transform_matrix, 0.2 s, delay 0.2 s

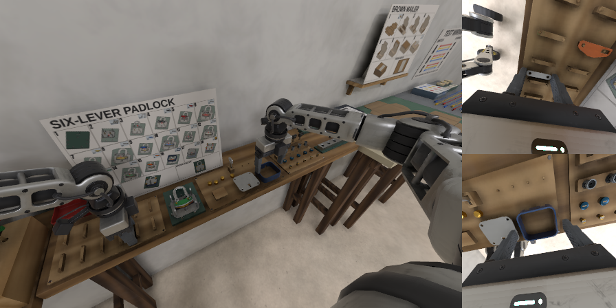R 476 -355 55, 0 0 -100, 6 -100 0, 91. L 442 116 22, 0 0 -100, 100 8 0, 49. Base. Camera 117 -36 489, 70 -32 -64, -42 -91 0
right matrix: 0.998 0.057 0.003 0.476 0.057 -0.998 -0.002 -0.355 0.003 0.003 -1.000 0.055; gripper: 0.091
left matrix: -0.080 0.997 -0.001 0.442 0.997 0.080 -0.001 0.116 -0.001 -0.001 -1.000 0.022; gripper: 0.049
base: 0.000 0.000 0.000

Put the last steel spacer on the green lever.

left matrix: 0.088 0.996 0.001 0.446 0.996 -0.088 -0.001 0.098 -0.001 0.001 -1.000 0.048; gripper: 0.044
